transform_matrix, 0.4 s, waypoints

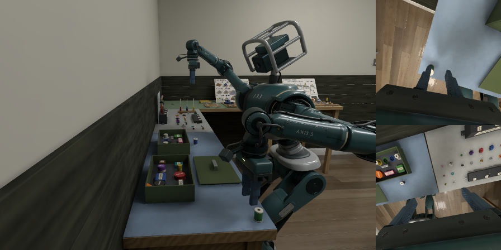R 381 -335 319, 0 0 -100, 0 -100 0, 110. L 303 508 64, 0 0 -100, 12 -99 0, 35. Base. Camera 506 1009 400, -7 -96 -26, -100 7 0
right matrix: 1.000 0.000 0.000 0.381 0.000 -1.000 0.001 -0.335 0.000 -0.001 -1.000 0.319; gripper: 0.110
left matrix: 0.993 0.118 0.002 0.303 0.118 -0.993 0.000 0.508 0.002 0.000 -1.000 0.064; gripper: 0.035
base: 0.000 0.000 0.000

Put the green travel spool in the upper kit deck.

right matrix: 1.000 0.000 0.000 0.381 0.000 -1.000 0.000 -0.335 0.000 0.000 -1.000 0.319
left matrix: 0.997 0.078 0.002 0.279 0.078 -0.997 0.000 0.530 0.002 0.000 -1.000 0.060
